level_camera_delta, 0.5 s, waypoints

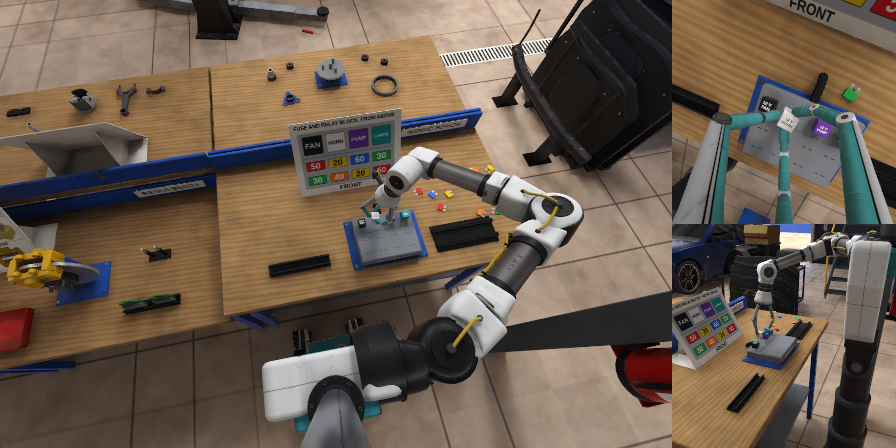R 130 1016 487, -19 98 4, 98 18 5, 23, tips 0 -12 197, 18 10 199, -18 10 199. Base. Camera 1136, 0 91 41, 100 1 0

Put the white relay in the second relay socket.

R514531500501490501484t500503500i490496497m510496497 B500500500
